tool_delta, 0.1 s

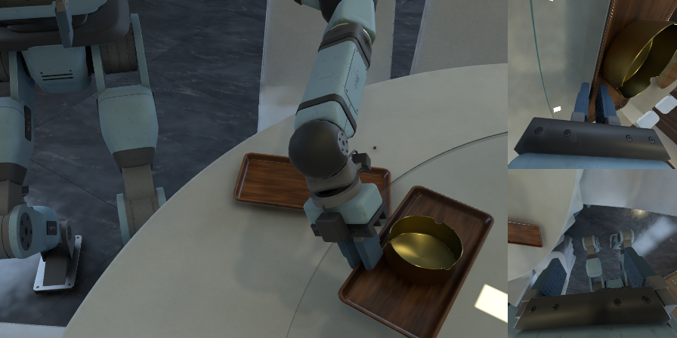R -292 335 653, 0 100 0, -98 0 -18, 94. L 162 594 512, 43 86 -29, 70 -52 -49, 14. Camera 678, 1 65 76, 100 -1 0

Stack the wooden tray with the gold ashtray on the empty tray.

L502500501501500500486
